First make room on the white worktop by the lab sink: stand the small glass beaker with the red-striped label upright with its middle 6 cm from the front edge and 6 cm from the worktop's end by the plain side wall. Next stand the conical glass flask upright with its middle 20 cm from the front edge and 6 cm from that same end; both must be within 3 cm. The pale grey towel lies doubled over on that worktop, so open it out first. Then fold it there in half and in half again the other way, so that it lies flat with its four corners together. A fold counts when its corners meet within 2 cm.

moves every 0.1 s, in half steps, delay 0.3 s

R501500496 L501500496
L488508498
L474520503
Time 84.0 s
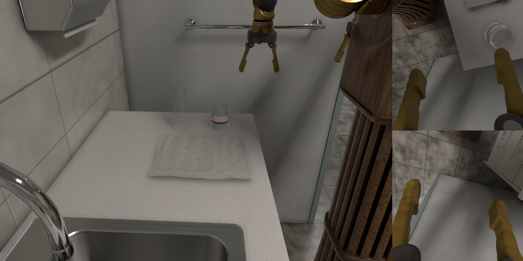C528 R639576509500600500400500507100e701479492 L553579495501600500400501507100e559450474

L451542510
L430562517
L412578519
L402586522
L400588522
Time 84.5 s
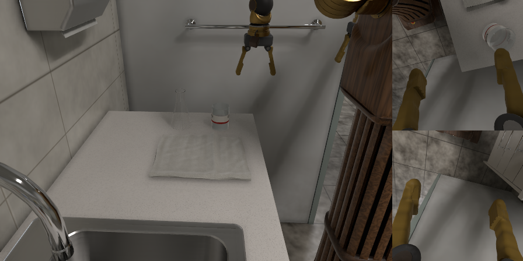C528 R639576509500600500400500507100e701479493 L548583497501600500400501507100e556452476

L404586520
L417572516
L435554512
L459532507
hold
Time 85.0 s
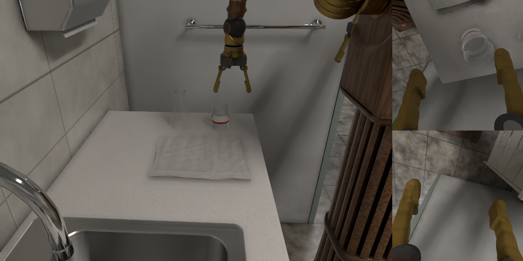C528 R639576509500600500400500507100e701479492 L532599501501600500400501507100e539470482

L490504499
L496500497500500502500
hold
hold
L498518502
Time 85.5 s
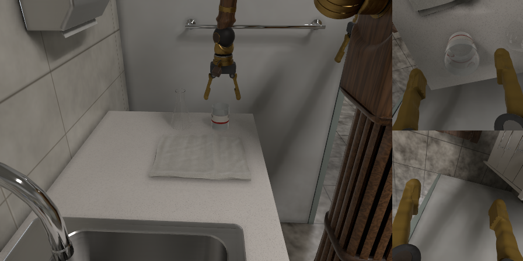C528 R639576509500600500400500507100e701479492 L523607504501600500400501507100e533478483

L497542506
L497568510
L497584508
R500498496 L499582504
L498568498
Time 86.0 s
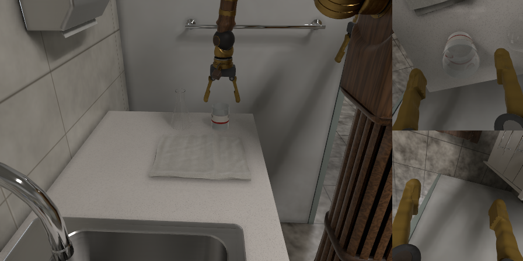C528 R639576509500600500400500507100e701479492 L523611505500600500400500507100e533481485

L500542496
hold
hold
L498498496502500500460
L498498496500500500460
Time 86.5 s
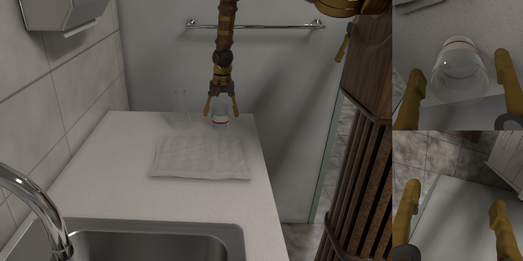C528 R639576509500600500400500507100e701479492 L523625506500600499400500507100e531495489

L498498496500500500460
hold
hold
hold
hold
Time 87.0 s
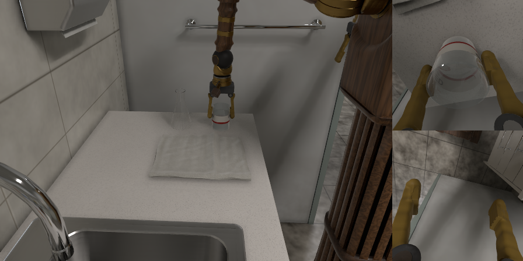C528 R639576509500600500400500507100e701479492 L523626506501600500400501507067e531496489

hold
hold
L497498494
L497496492
L495496493
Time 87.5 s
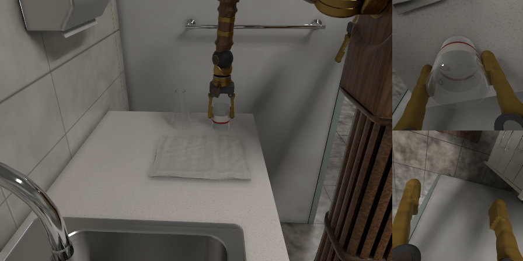C528 R639576509500600499400500507100e701479492 L523626506501600500400501507066e531496489

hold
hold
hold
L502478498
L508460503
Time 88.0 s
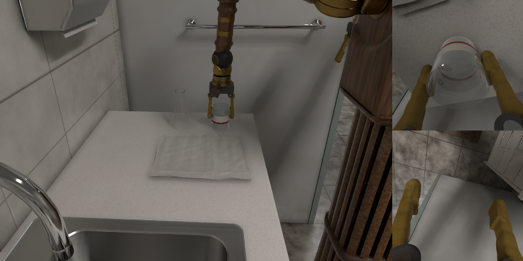C528 R639576509500600499400500507100e701479492 L522626506501600500400501507066e531496489

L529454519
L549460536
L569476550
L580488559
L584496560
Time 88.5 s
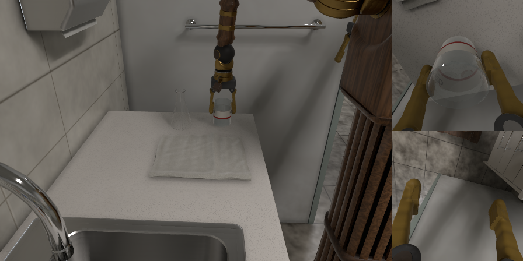C528 R639576509500600500400500507100e701479492 L525620507501600500400501507068e532492489

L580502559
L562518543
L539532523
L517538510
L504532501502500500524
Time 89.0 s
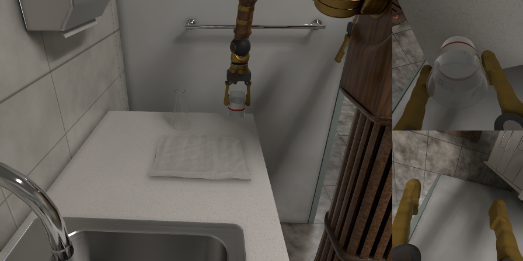C528 R639576509500600500400500507100e701479492 L541619520500600499400500507068e547489497

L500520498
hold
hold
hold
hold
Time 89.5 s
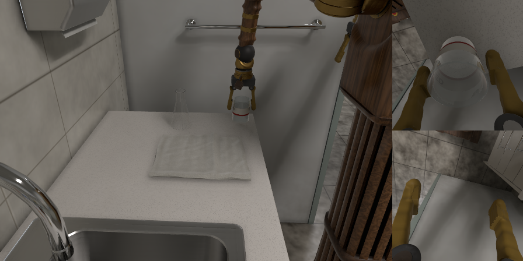C528 R639576509500600500400500507100e701479492 L544625523500600500400500507088e551496501

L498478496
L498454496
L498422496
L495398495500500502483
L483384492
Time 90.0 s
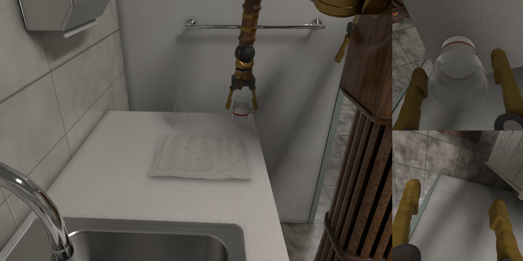C528 R639576509500600499400500507100e701479492 L544624523500600500400500507092e551496501

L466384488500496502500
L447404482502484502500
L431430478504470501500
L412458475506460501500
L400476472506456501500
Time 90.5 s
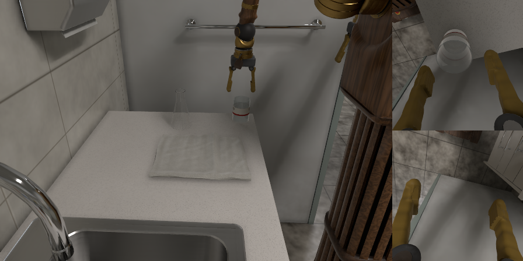C528 R639576509500600499400500507100e701479492 L542604522500600501400500506075e552478495

L392486471506454503500
L387490470506454503500
L385490468507454505500
L385490468509454505500
L385490466509454505500
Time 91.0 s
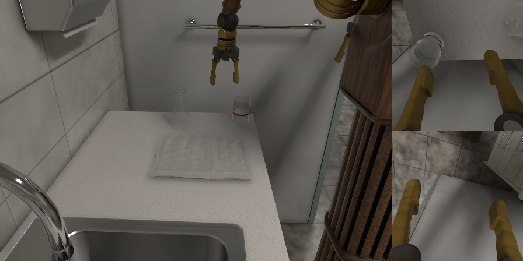C528 R639576509500600499400500507100e701479492 L524596518498600505402499478075e543471486

L387490468508456503500e472532499
L393490469506458503500e478534505
L404492472506464503500
L427494477504472503500
L447494482504480503500
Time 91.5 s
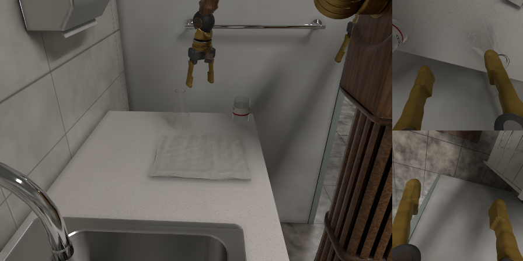C528 R639576509500600499400500507100e701479492 L501595512494599509414500449075e532473478

L470494490
hold
L495496495500498502500
L497496494
hold
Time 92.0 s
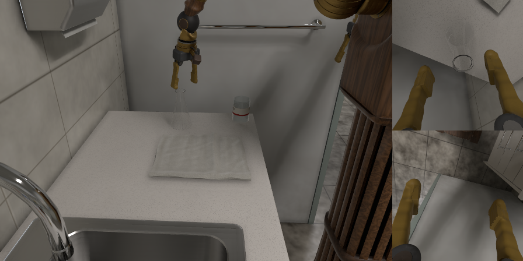C528 R639576509500600499400500507100e701479492 L489595509492599510424501435075e526476474

hold
hold
hold
L499494494
hold
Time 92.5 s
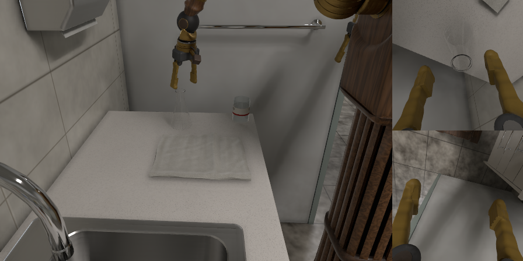C528 R639576509500600499400500507100e701479492 L489595509491599510424500435075e526476475

hold
hold
hold
L492514501
L485532508
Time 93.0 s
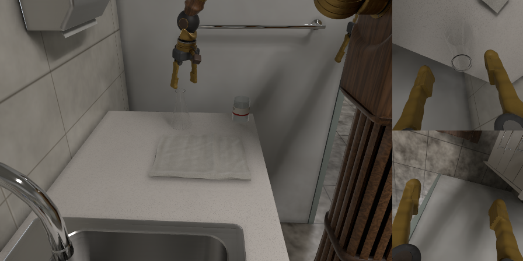C528 R639576509500600499400500507100e701479492 L489594509491599510424500435075e527475474

L481558510
L481572510
L487570506
L490558501
L494536499
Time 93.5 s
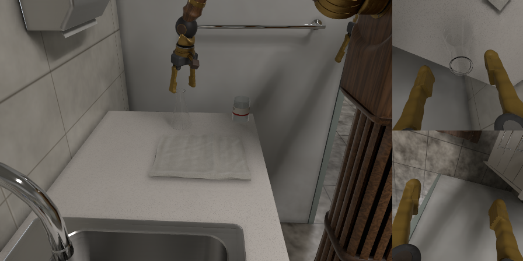C528 R639576509500600500400500507100e701479492 L487601511491599510424500435075e525480476

hold
hold
L499496494502500500460
L499496494500500500460
L499496494500500500460
